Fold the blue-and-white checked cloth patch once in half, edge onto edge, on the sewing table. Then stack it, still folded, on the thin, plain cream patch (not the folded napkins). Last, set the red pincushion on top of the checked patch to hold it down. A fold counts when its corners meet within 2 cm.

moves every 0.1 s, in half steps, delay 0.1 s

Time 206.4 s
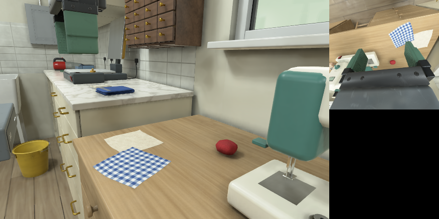C516 R465502329499600500444499583094e389425352

hold
R501510507500498500500
R501526520500494500500
R503548536500490500500
R504568550500486500500
R506578556500484500500
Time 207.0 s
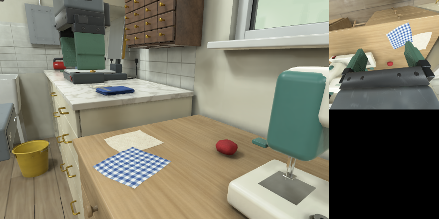C516 R465511336499600500438499579094e391426352

R506578559500484500500
R504578560502484499500
R505578557500482497500
R505578557500482497500
R504580560500484500500
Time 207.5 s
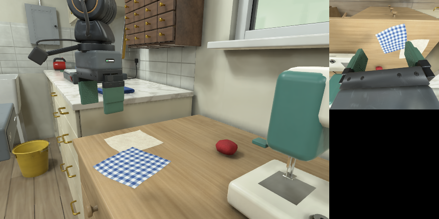C516 R467533352500600500426500568094e402429355

R505572555500486500500
R503562546502486499500
R502546534502490499500
R501534527500492500500
R502520516
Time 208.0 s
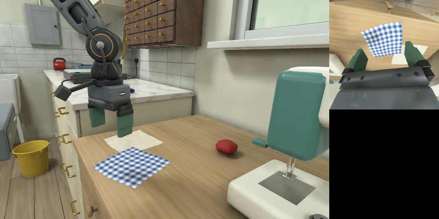C516 R467548363500600500419500559094e412435360

R501508504
R500502500
hold
R500500500500500500462
R505508503
R513520510500498500500
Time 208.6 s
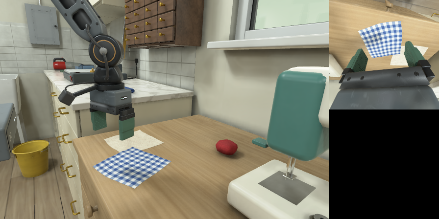C516 R467550364500600500419500559094e414436360

R525536519500496500500
R535550525502496499500
R538560529502496499500
R538562529500496500500
R529558523500496500500
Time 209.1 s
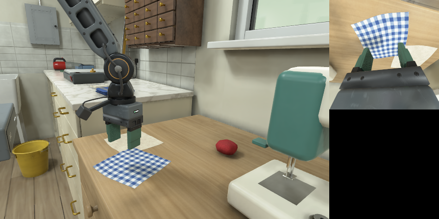C516 R475562370500600500417500556056e426446364

R518554514
R507544505
R501532502
R500520500
R500508500
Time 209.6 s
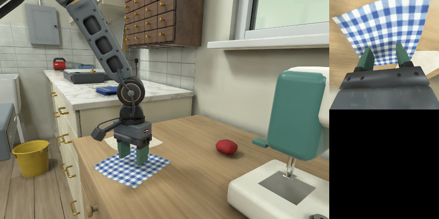C516 R479574373500600500416500555056e433454366

hold
hold
R500500500
R500502500
R500504500
R500506500
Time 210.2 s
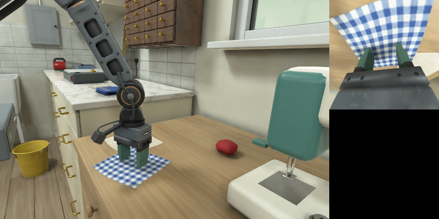C516 R479575373500600500416500555056e433454366

R500506500
R500506500
R503504498
R512504493500502500500
R524506489500506500500
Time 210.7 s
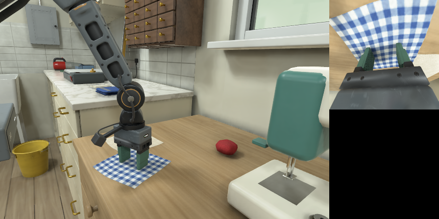C516 R479576372500600500416500555056e434456366

R538506480500510500500
R550508476500512500500
R553506473499512498500
R554506472499512498500
R554506472500512500500
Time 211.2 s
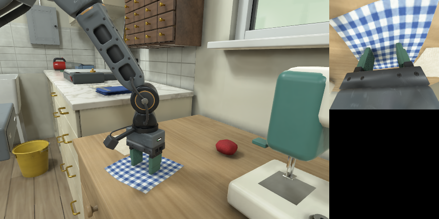C516 R491576367500600500422500563057e439462362

R554506472502512499500
R552506472500512497500
R550506473499512498500
R545506477499512498500
R538506480499510498500
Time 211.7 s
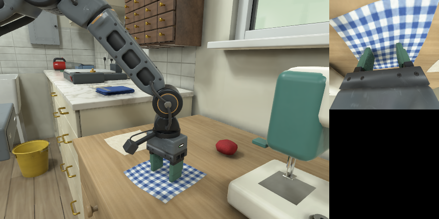C516 R505577360500600500429500571057e443471358

R529506485499506498500
R520506489500504500500
R511506494
R505506496499502498500
hold
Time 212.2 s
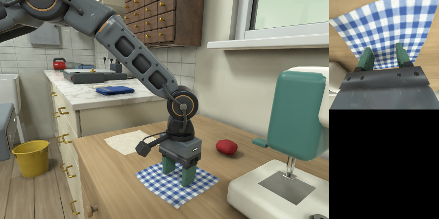C516 R511577357500600500433499574056e445474357

hold
R500506500
R500508500
R500508500500500500500
R500510500
hold
hold
hold
R497510500
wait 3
R498510501501500502500
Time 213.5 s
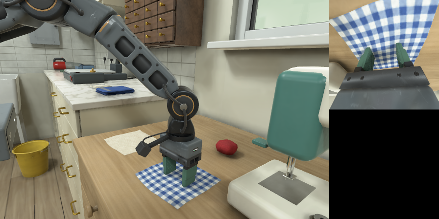C516 R511577357500600500433499574056e445474357

hold
hold
R497510500
hold
R497510500500500500500
hold
hold
hold
hold
R497510500501500502500
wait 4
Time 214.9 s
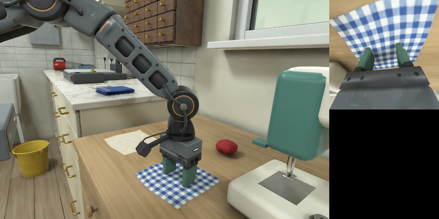C516 R511577357500600501433499574056e445475357

hold
R497512500500500503494
hold
R497510500
hold
R497510500500500500494
hold
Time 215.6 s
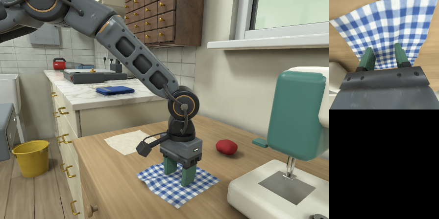C516 R511577357499600500433499574047e445475357

R498510501501500502494
hold
R497512500500500500494
hold
R497510500500500503494
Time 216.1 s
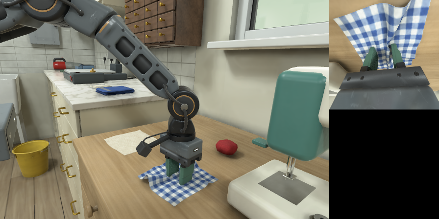C516 R511577357500600500433500574034e445475357

hold
R497510502500500500494
hold
R497510500501500502494
hold
